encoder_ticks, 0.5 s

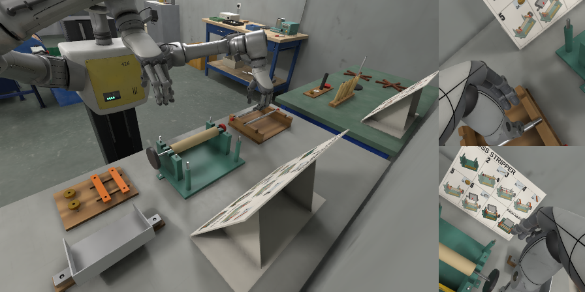R joints 106 50 -56 96 -99 101 -112, 560 -42 302, 0 0 -100, 100 0 0, 104, tips 9 -10 133, 25 112 135, 7 113 135, -11 113 131. L joints 72 83 -51 115 88 -86 49, 595 366 155, -26 1 -96, -96 2 26, 27, tips 15 -29 134, 25 -72 135, 6 -73 135, -11 -74 132. Torso joints 581. Base. Camera 1074 -295 554, -55 56 -62, 67 74 7
3259,2613,1407,3144,917,3197,771,104,9,-10,133,25,112,135,7,113,135,-11,113,131,2863,2994,1470,3361,3047,1070,2604,27,15,-29,134,25,-72,135,6,-73,135,-11,-74,132,581,0,0,2048

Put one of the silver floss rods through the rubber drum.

3260,2613,1407,3143,918,3198,770,104,9,-10,133,25,112,135,7,113,135,-11,113,131,2804,3050,1448,3221,3090,1112,2411,28,15,-29,134,25,-73,135,6,-73,135,-11,-74,132,580,0,0,2048
